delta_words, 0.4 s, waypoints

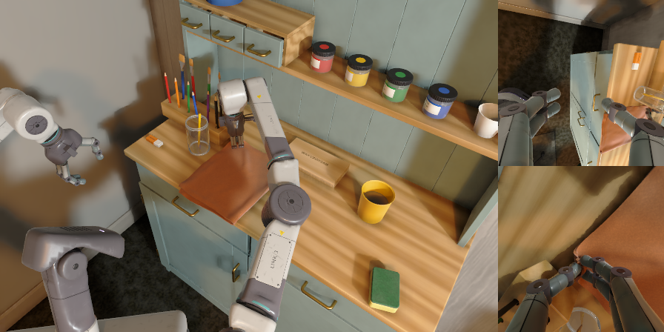R -26 880 958, 5 97 24, 14 23 -96, 0, tips 0 -8 146, 12 7 148, -12 7 148. L -418 766 727, 21 94 27, 57 -34 74, 61, tips 0 39 145, 12 -38 147, -12 -39 147. Camera 1727, 1 72 69, 100 -2 0

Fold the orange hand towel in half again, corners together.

R up 14 near 12 tipaway 0t500512495i500490495m500490496 L right 0 close 1i500499500m500500500
